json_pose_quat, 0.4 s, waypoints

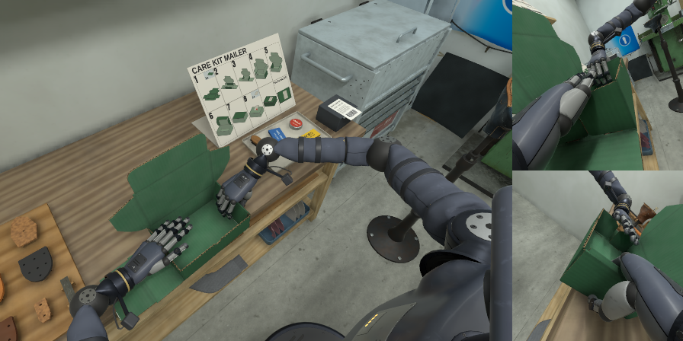R 545 -96 837, 0 22 -98, 2 98 22, 20, tips 16 34 122, 21 68 125, 4 69 124, -12 69 122, -28 70 109. L 542 113 836, -6 -61 -79, -24 78 -58, 29, tips 54 -104 74, 27 -143 97, 4 -153 102, -17 -145 98, -40 -124 85. Base. Camera 204 178 1578, 44 -46 -78, -69 -72 4
{"right": {"position": [0.545, -0.096, 0.837], "rotation": [0.002, -0.008, -0.994, -0.111], "gripper": 0.020, "thumb": [0.016, 0.034, 0.122], "index": [0.021, 0.068, 0.125], "middle": [0.004, 0.069, 0.124], "ring": [-0.012, 0.069, 0.122], "little": [-0.028, 0.070, 0.109]}, "left": {"position": [0.542, 0.113, 0.836], "rotation": [0.066, 0.108, -0.940, 0.316], "gripper": 0.029, "thumb": [0.054, -0.104, 0.074], "index": [0.027, -0.143, 0.097], "middle": [0.004, -0.153, 0.102], "ring": [-0.017, -0.145, 0.098], "little": [-0.040, -0.124, 0.085]}, "base": [0.000, 0.000, 0.000]}

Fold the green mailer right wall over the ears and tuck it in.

{"right": {"position": [0.546, -0.095, 0.830], "rotation": [0.000, -0.007, -0.969, -0.245], "gripper": 0.009, "thumb": [0.016, 0.039, 0.121], "index": [0.021, 0.064, 0.124], "middle": [0.004, 0.066, 0.125], "ring": [-0.012, 0.067, 0.121], "little": [-0.028, 0.069, 0.109]}, "left": {"position": [0.542, 0.113, 0.828], "rotation": [0.082, 0.112, -0.939, 0.315], "thumb": [0.053, -0.105, 0.075], "little": [-0.041, -0.122, 0.083]}}
